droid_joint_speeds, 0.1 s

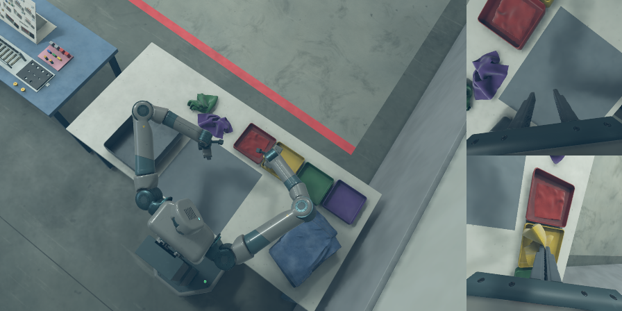R joints 114 27 -119 99 87 -60 -21, 713 -130 1006, 37 2 -93, 93 5 37, 2. L joints 119 42 -121 126 98 -66 31, 502 200 985, 5 -4 -100, -72 -70 -1, 47. Torso joints 697. Base. Camera -59 -267 2976, 30 16 -94, 58 -81 5

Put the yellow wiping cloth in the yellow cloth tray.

[0.10, 0.01, 0.08, -0.05, 0.15, -0.11, -0.12, 0.96, 0.18, -0.16, 0.17, -0.04, -0.08, 0.22, 0.19, 0.63, -0.002, 0.000, 0.000, 0.00]
